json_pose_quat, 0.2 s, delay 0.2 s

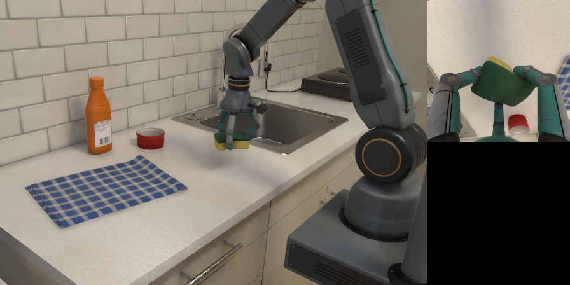R 482 -32 997, 0 1 -100, 64 77 0, 57, tips 0 -35 147, 32 19 147, -32 18 147. Camera -139 882 1412, 56 -74 -36, -78 -62 5
{"arm": {"position": [0.482, -0.032, 0.997], "rotation": [0.002, -0.338, -0.941, -0.003], "gripper": 0.057, "thumb": [0.000, -0.035, 0.147], "index": [0.032, 0.019, 0.147], "middle": [-0.032, 0.018, 0.147]}}

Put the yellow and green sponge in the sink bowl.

{"arm": {"position": [0.518, -0.144, 0.995], "rotation": [-0.001, -0.338, -0.941, 0.001], "gripper": 0.041, "thumb": [0.000, -0.030, 0.146], "index": [0.027, 0.016, 0.146], "middle": [-0.027, 0.016, 0.146]}}
